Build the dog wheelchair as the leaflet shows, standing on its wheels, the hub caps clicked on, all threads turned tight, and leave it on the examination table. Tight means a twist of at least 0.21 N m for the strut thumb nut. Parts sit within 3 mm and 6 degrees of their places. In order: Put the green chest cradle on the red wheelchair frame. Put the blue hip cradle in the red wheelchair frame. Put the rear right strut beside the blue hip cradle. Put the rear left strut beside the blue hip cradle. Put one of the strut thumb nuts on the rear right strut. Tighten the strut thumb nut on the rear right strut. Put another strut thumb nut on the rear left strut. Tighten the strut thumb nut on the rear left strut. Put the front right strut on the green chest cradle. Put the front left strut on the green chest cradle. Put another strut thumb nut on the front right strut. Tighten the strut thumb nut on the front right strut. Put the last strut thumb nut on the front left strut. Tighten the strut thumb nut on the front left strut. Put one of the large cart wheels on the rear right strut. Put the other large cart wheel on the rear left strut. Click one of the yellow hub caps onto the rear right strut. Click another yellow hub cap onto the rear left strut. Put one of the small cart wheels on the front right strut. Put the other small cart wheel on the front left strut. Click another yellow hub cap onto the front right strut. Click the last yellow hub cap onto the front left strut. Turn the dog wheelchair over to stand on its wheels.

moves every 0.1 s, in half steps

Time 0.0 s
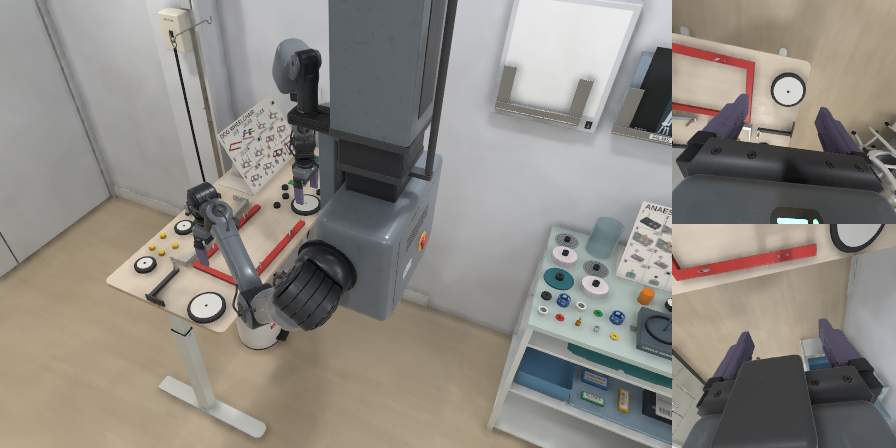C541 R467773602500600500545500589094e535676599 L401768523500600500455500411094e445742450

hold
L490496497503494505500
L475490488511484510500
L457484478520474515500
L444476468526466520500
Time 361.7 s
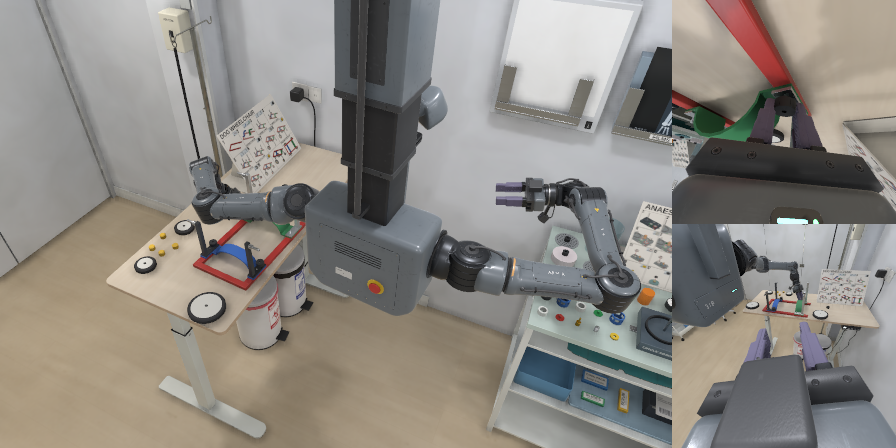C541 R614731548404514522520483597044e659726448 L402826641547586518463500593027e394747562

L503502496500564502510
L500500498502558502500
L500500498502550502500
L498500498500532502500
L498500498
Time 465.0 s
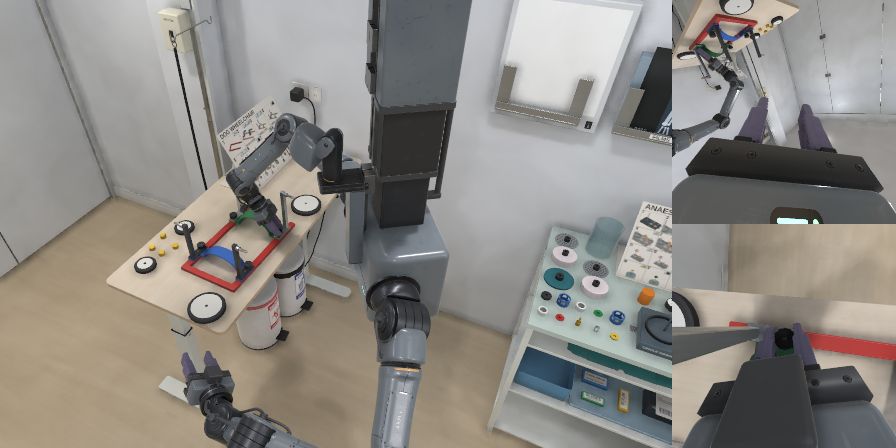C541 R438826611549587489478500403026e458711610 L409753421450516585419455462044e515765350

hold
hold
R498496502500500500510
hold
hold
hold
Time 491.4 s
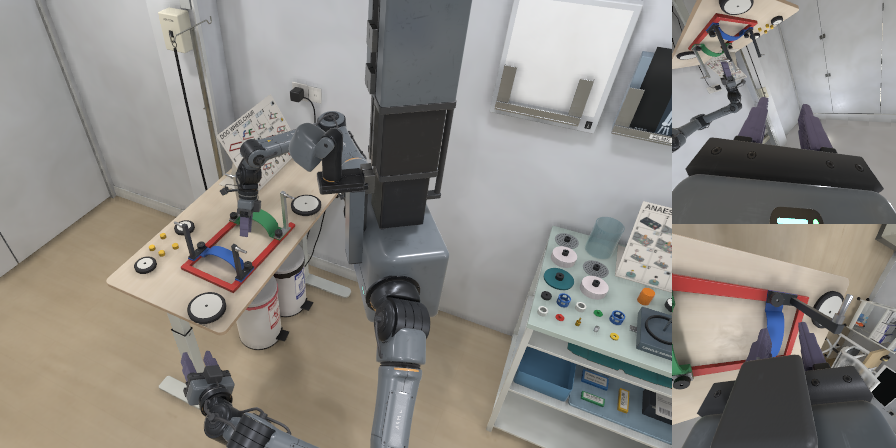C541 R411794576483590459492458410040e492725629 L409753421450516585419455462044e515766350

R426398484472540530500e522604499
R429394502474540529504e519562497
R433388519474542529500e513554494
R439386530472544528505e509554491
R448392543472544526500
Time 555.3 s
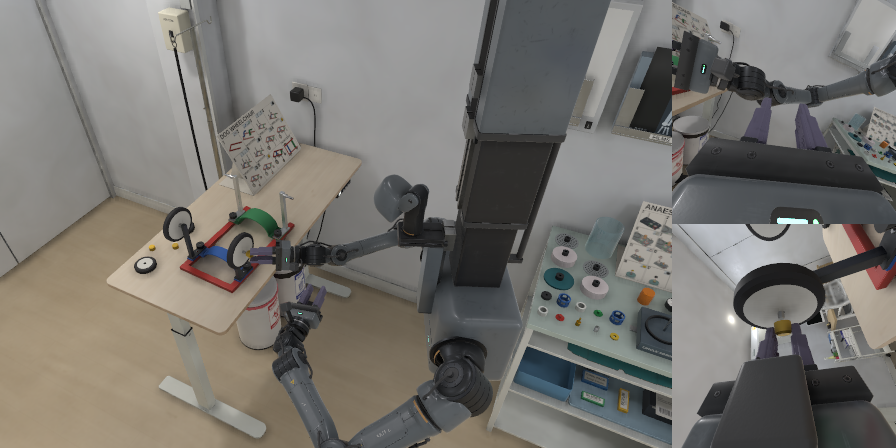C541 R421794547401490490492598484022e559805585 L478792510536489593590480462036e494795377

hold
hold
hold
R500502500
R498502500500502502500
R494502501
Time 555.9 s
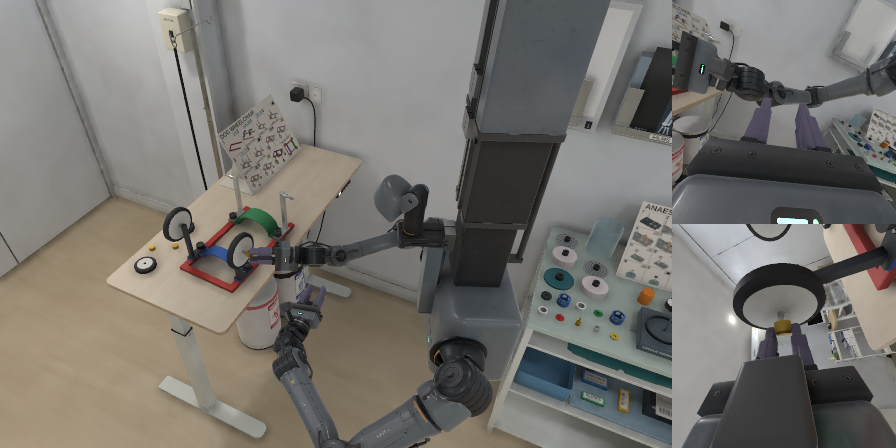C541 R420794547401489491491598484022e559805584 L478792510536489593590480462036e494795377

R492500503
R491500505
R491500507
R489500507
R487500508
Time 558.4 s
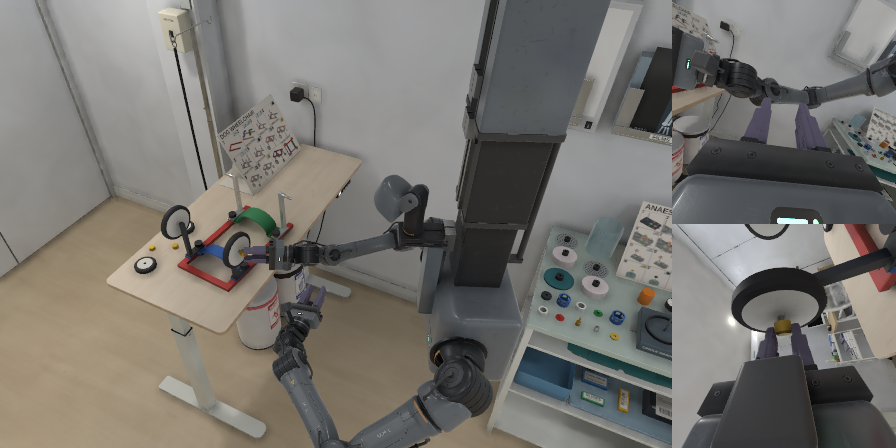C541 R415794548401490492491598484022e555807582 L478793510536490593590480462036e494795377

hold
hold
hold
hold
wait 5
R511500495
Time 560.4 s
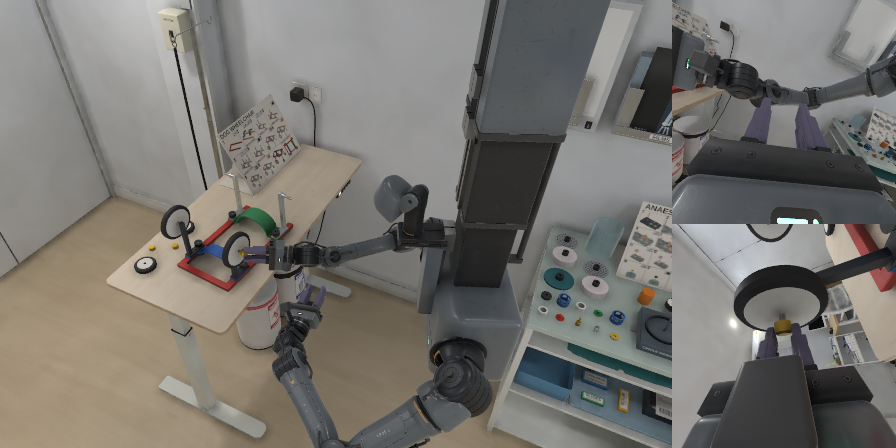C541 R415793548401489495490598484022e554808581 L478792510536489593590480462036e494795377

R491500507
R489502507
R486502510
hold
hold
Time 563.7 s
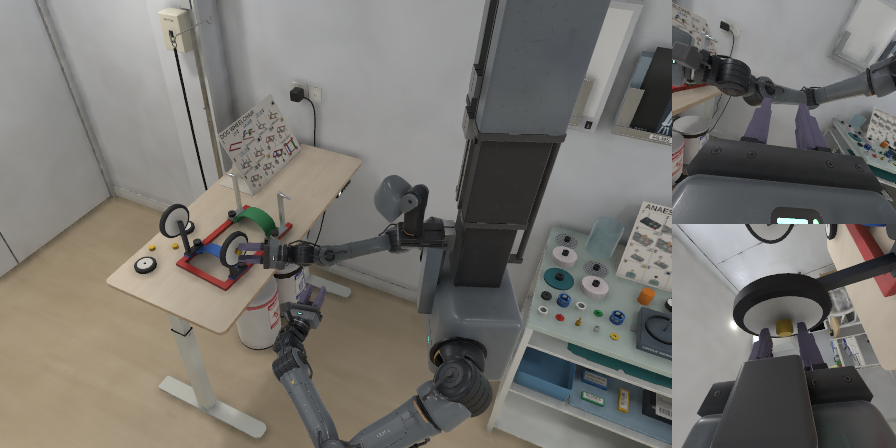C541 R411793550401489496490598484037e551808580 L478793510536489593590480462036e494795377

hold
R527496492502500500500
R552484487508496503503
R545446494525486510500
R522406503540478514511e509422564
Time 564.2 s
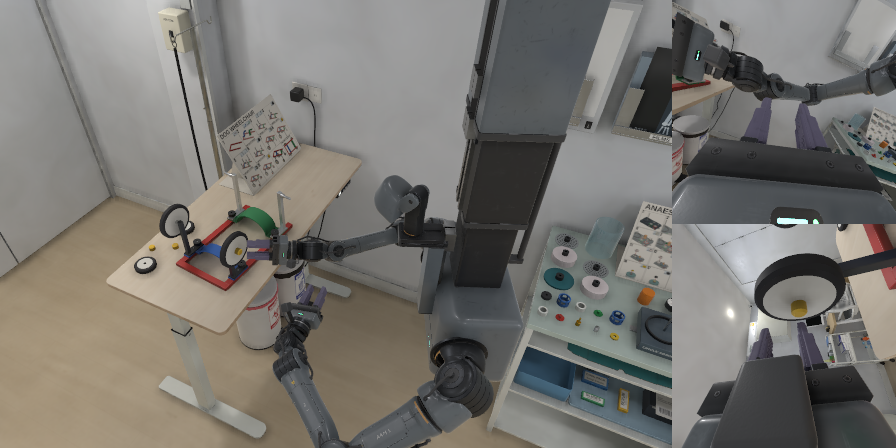C541 R419785548402486487487599497039e556803586 L479793509536490593590480462036e494795377

R507392511548476517500e501406565
R504400517550474519512
R504420517550472517500
R501434520548474517509
R497446524548474517500
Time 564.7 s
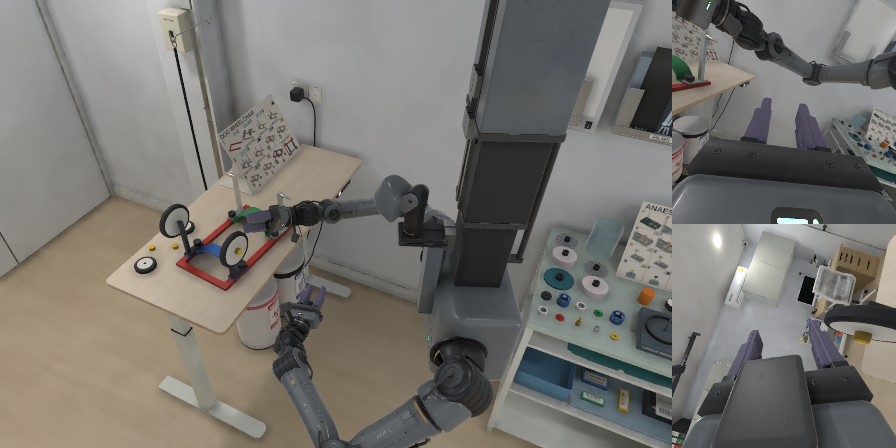C541 R420762553411484457467587536067e556780599 L479793510536489593590480462036e494795377

R494460525550474517509
R492474527548474517500
R492488527548474517509
R488506527550474517500
R486520524550474517503
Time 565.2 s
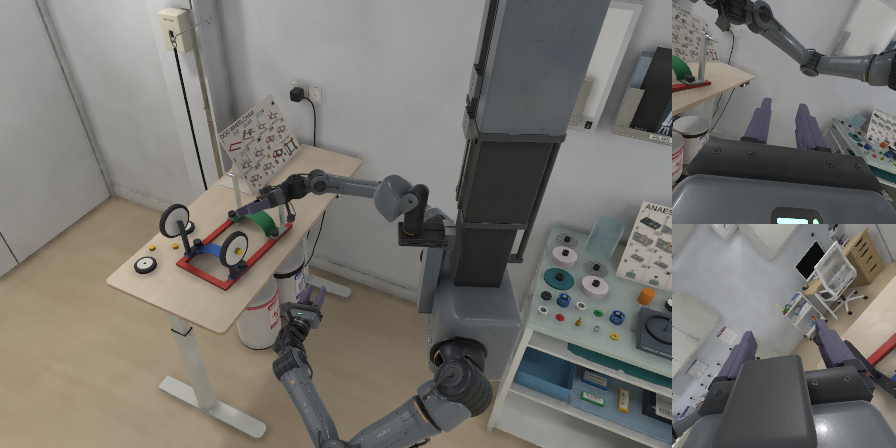C541 R417758560427499432443556560088e548770600 L478793510536489593590480462036e494795377

R487534522548474515500
R487546520546474515500
R486560516546474517500
R486574512546476517500
R487588508546476517500
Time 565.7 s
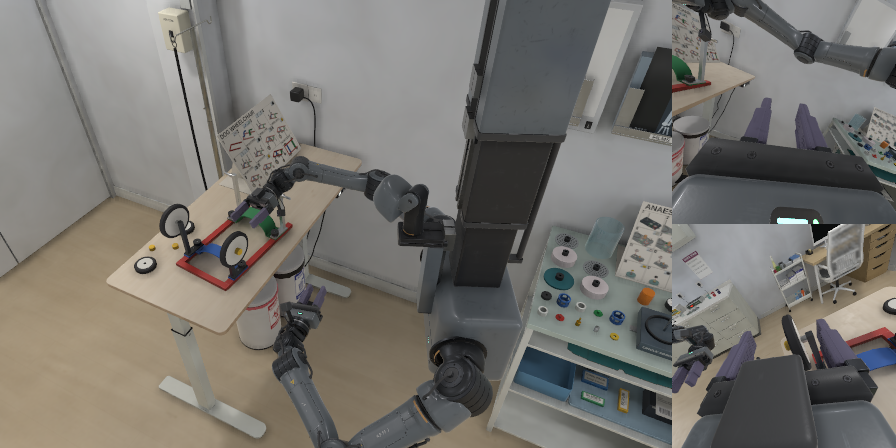C541 R414775565444522420422518560088e531760596 L478792510536489593590480462036e494795377

R487594504544478514500
R485576494533484511500
R482556481521490507500
R480538469
R479524465
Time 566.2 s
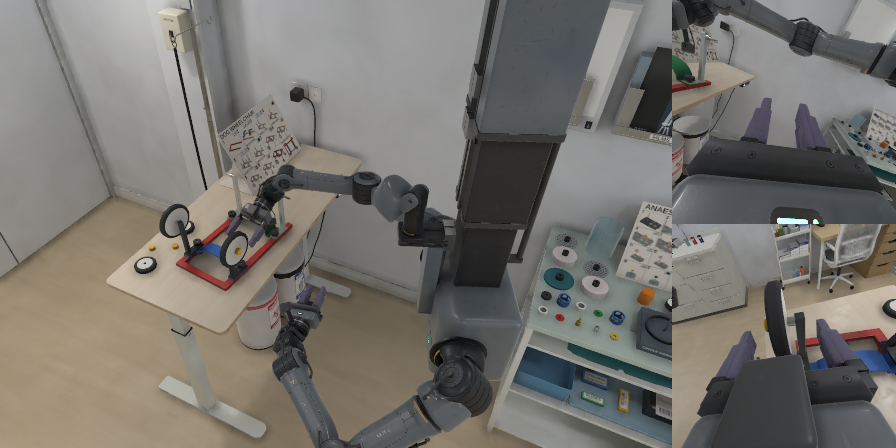C541 R409791561450536421415500553088e519756589 L478792510536489593590480462036e494795377

R487512478
R495504493
hold
hold
R492506485
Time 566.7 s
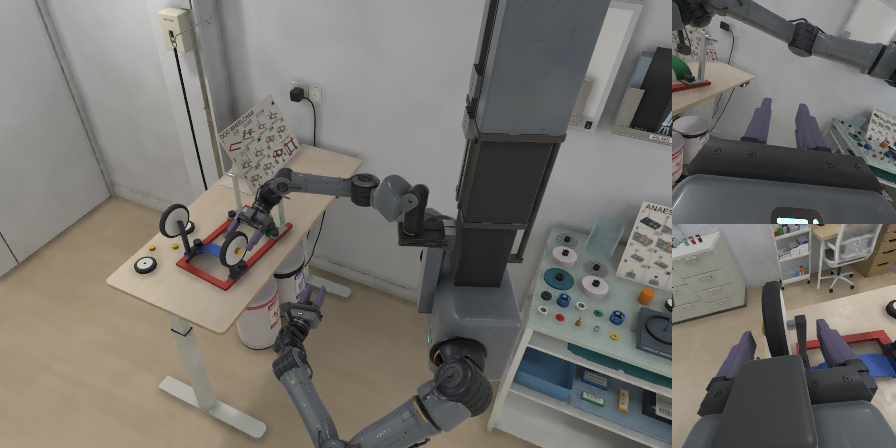C541 R408792559450536421415500553088e518757587 L478792510536489593590480462036e494795377

R484512471500502498465
R482512471
R487506480
R493502491
hold
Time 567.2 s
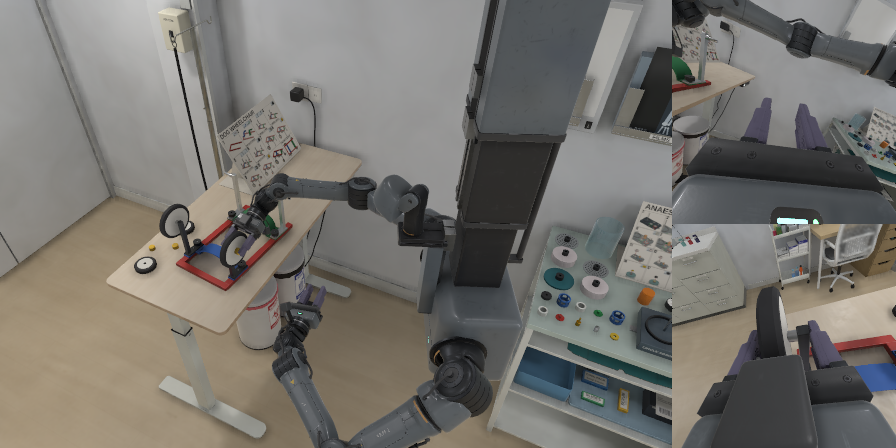C541 R404794553450536421416501554065e515759585 L478792510536489593590480462036e494795377

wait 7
R500502498500500500517
hold
hold
hold
hold
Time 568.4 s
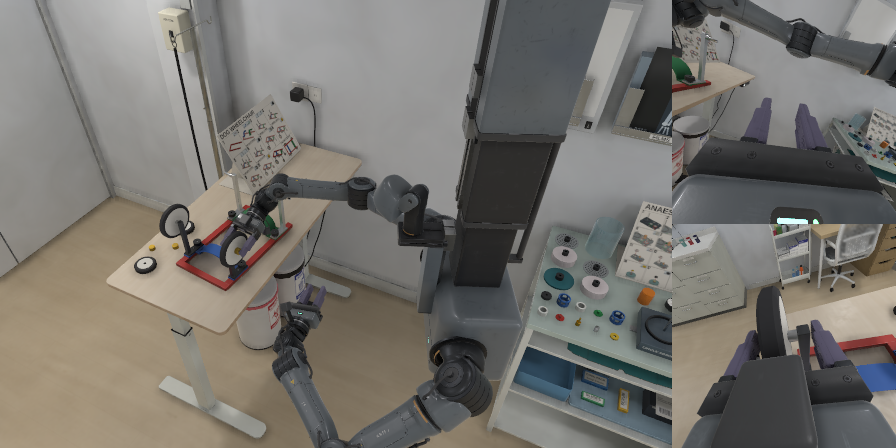C541 R404795553450536421416501554080e515759585 L478793510536489593590480462036e494795377

hold
hold
hold
R518488527
R535474555
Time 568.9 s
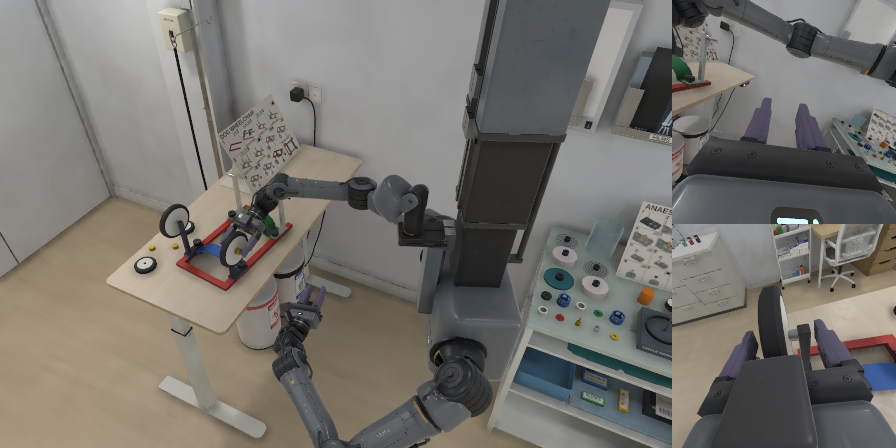C541 R406794555450536421416501554082e516758586 L478792509536490593590480462036e494795377

R541464566499502504500
R543460554497502506500e555486538
R541448524492506515500
R541432496486510528500
R547418484481510536500
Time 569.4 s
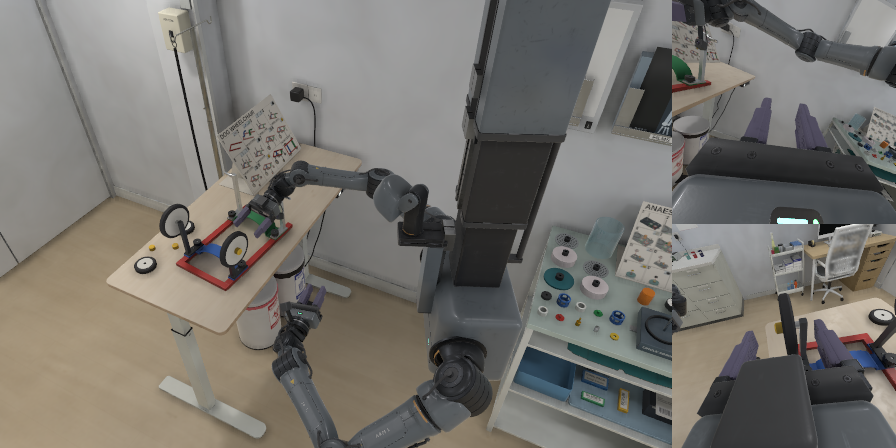C541 R417780565442525422419493558082e535759598 L478792510536490593590480462036e494795377

R551406485476510541500
R552404487474510543500
R556410490474508541500
R558414492472504541500
R559416494472502542503
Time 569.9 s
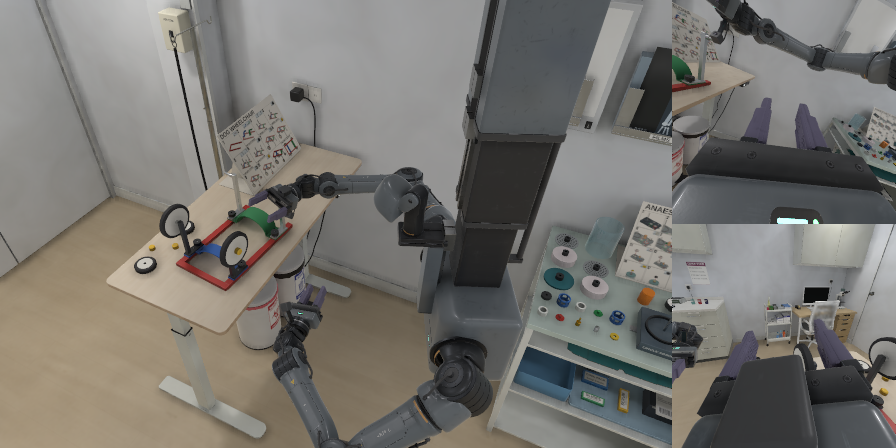C541 R432755561434485426429478567082e559762604 L479792510536490593590480462036e494795377

R567416497469502546500e526494504
R574416502469502550500
R581418509468500554500
R585424514468498554500
R586432518468498556500
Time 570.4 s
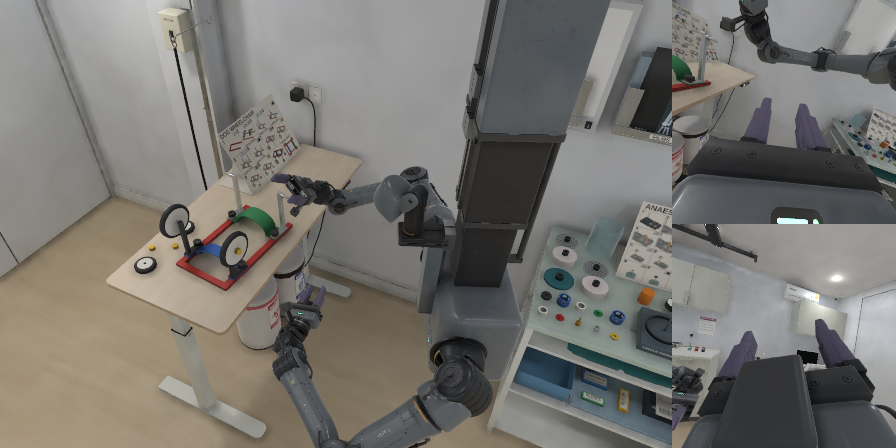C541 R453733562452438437443467575085e563763605 L478793510536490593590480462036e494795377

R590438523468498558500
R591450525470496558503
R591460529472496559500e470592468
R590470535474498559500e466614451
R589480541474498559504e457624431
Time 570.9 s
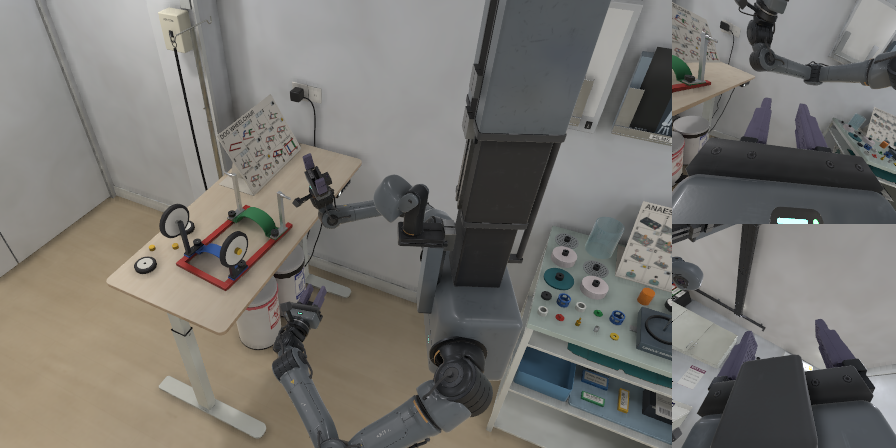C541 R478719568497410456461461583085e557783598 L478792510536489593590480462036e494795377

R587492544474498559500e442626411
R584504548474500559500e425620388
R580514552474500557500e404604365
R573524553474498555503e384574344
R567536556474498555500e364534335
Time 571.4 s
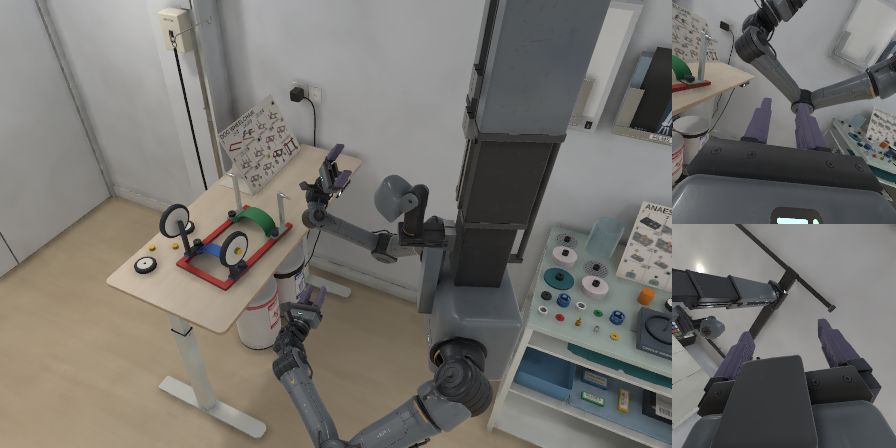C541 R502720581546414477481465592092e535812567 L479792510536489593590480462036e494795377

R558546559474498553500e352484332
R550552560475496551500e350440332
R542560560475494549500e362400347
R534572563475490549500e383372381
R525580566473488549500e410358419
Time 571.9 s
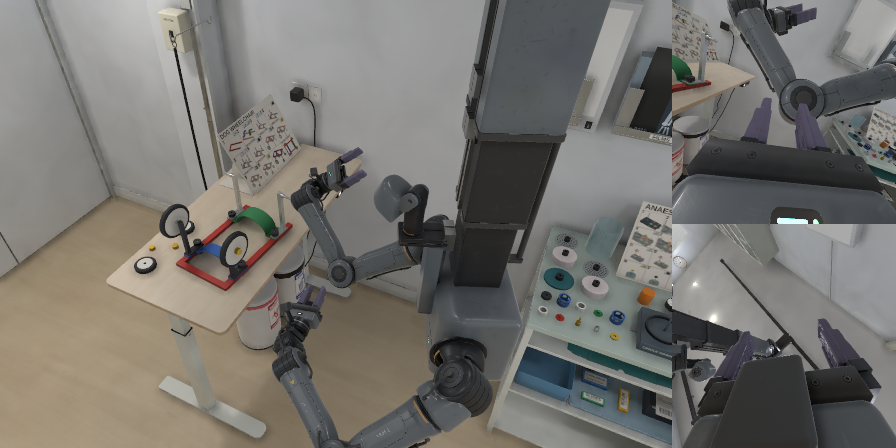C541 R517735598582443495491479597092e498793528 L478793510536489593590480462036e494795377

R516592573473486549500e434358454
R509600578473484549500e455368490
R500596571476482543500e472396510
R492580559481484534500e487430518
R491564547486486526500e493454519
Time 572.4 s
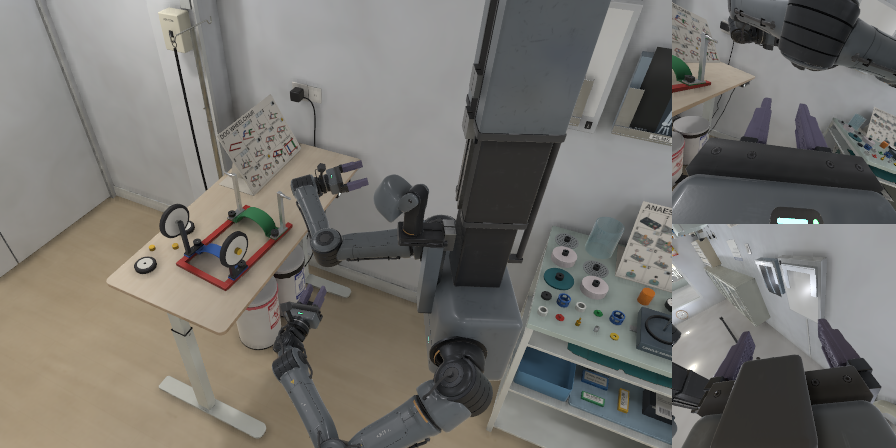C541 R519760617597480515484496599092e487763526 L478792510536489593590480462036e494795377

R491552537489488521500e497470518
R495534523492492513500e498484514
R497514510e499496504
Re500500498
hold
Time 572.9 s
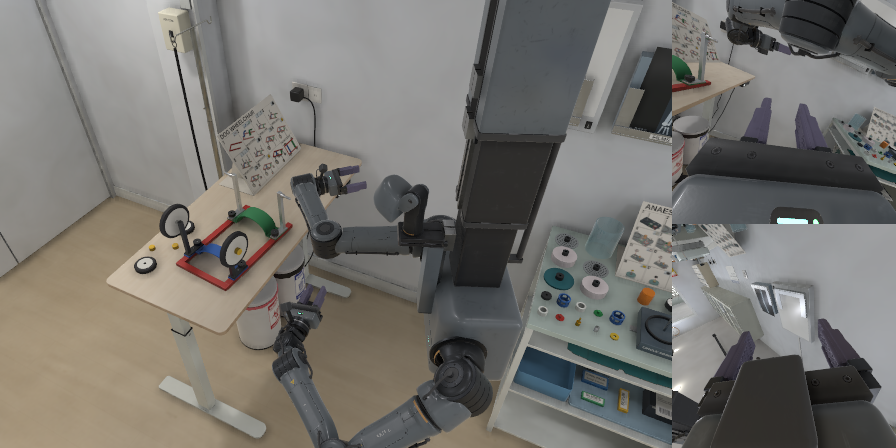C541 R518768622597491522478500598092e486759529 L478793510536489593590480462036e494795377

R500500500
B502498503
B505494511
B510489523
B516484534
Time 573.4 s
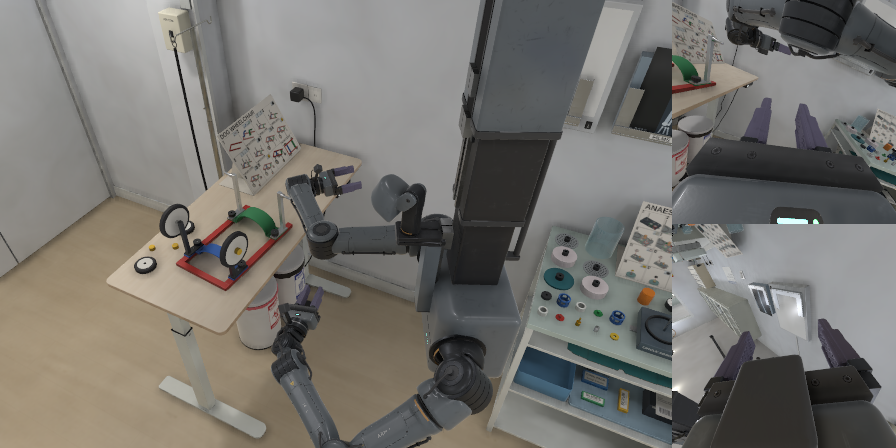C541 R511768623596491525475500597092e482759528 L475793509533489594592480466036e495795376

B521479543
B526476552
B532477560
B537477567
B539474572
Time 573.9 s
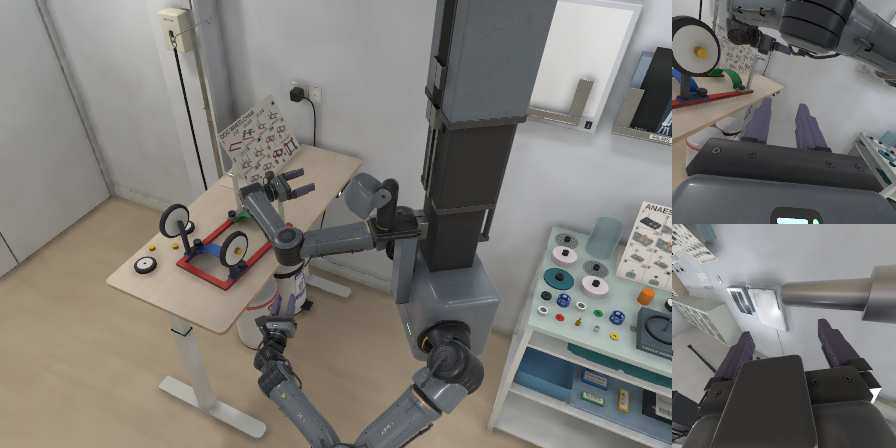C541 R462768618589491545455500589092e454759519 L451793499512489599597480486036e498795374

B540470575
B539467576
B538465576
B536465575
B534467572
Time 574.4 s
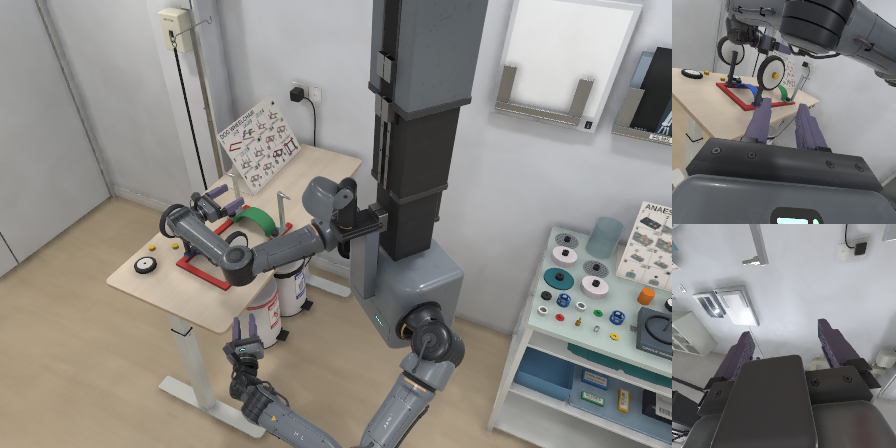C541 R399768596572491569431499572092e420759499 L423792479483490598597480514036e504795373

B532469567
B529472560
B525475552
B520479543
B515484534
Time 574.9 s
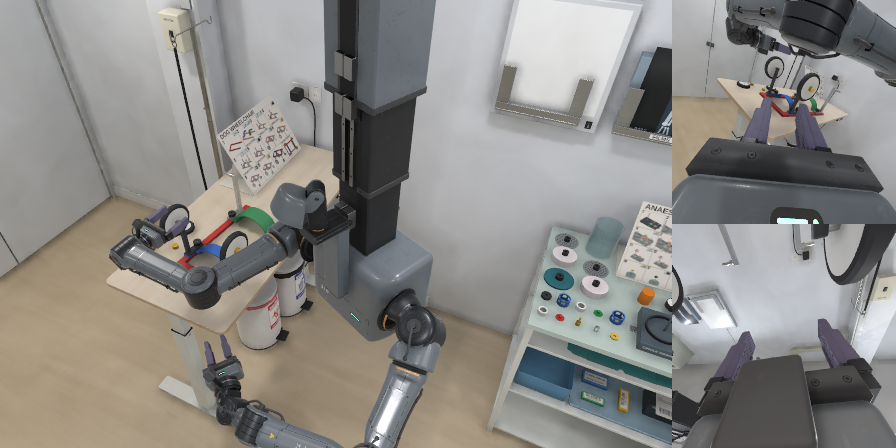C541 R357768569555491583417499556092e399759479 L406792460462490592591480535036e509795374

B511489524
B506494512
hold
hold
hold
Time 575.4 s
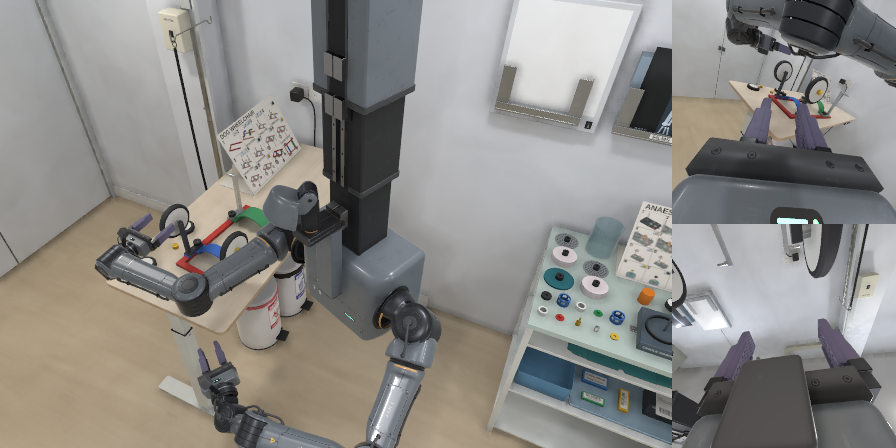C541 R350768562552491585414500552092e395759475 L404793456458489590590480539036e510795375

hold
hold
hold
hold
R484528514492496501500
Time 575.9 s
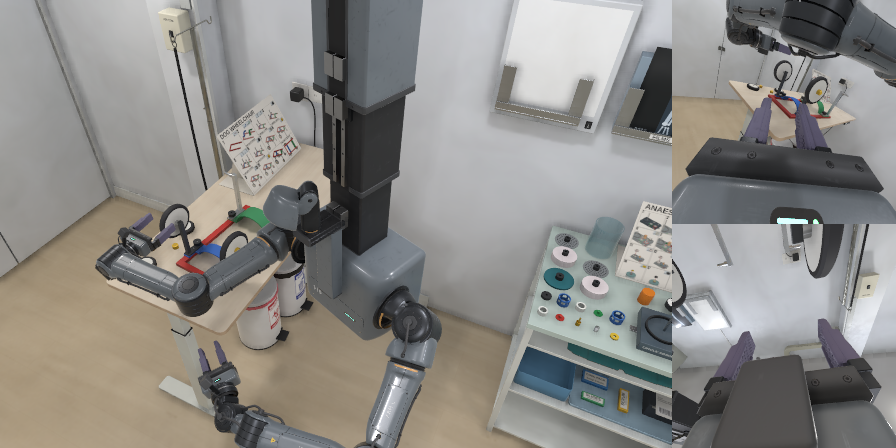C541 R350768562552491585414500552092e395759475 L404793456458489590590480539036e510795375

R466558528481490503500
R447578535471482504500
R433594533463478505500
R426602524460474509500
R421604515460472513500
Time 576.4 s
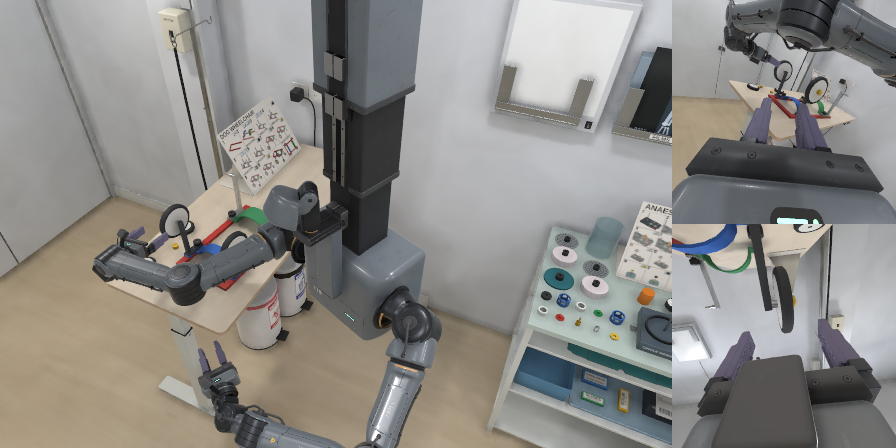C541 R335790570536518591407507536092e389756483 L403792456458489590590480539036e510795375

R422608507462472513500
R426608506466472513500
R438604508472476514500
R449596507478482513500e487532535
R466578511487488508500
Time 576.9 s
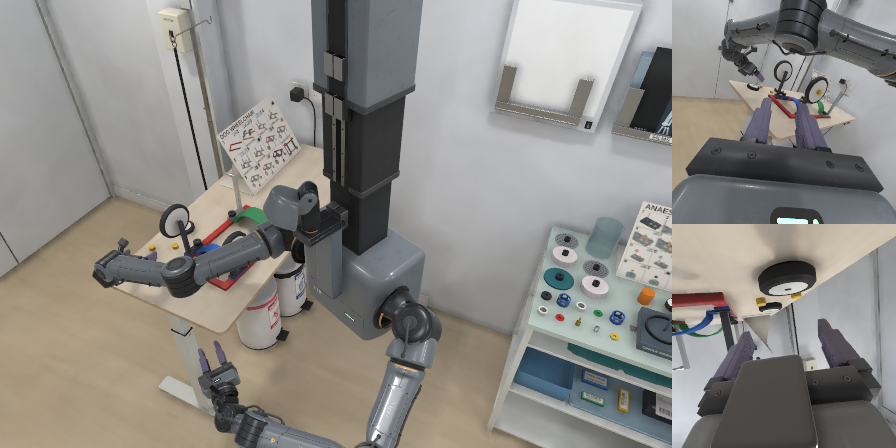C541 R316818572512547588401502513092e383760492 L404793456458490590590480539036e510795375

R484558514493492505500
R495532509
hold
hold
hold
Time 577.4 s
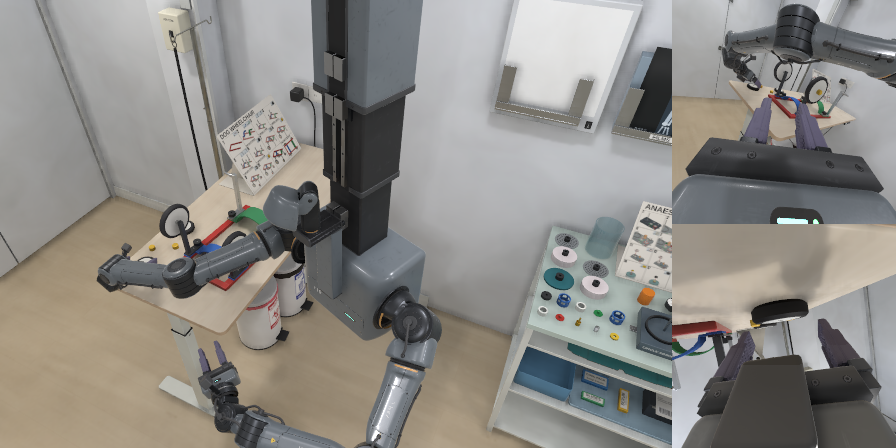C541 R314826574508550586400500509092e383764495 L403792456458489590590480539036e510795375

R500500500
hold
R502504502
R501512506
R503518508
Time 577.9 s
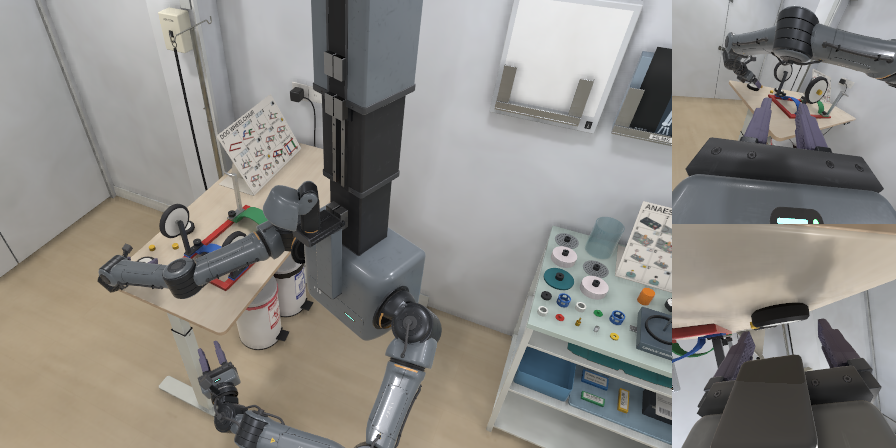C541 R315828575508550586400500509092e383765495 L403792456458489590590480539036e510795375

R503522510498500500500
R501522510498500500460
R501518508500500500460
R501512504500500500460
hold
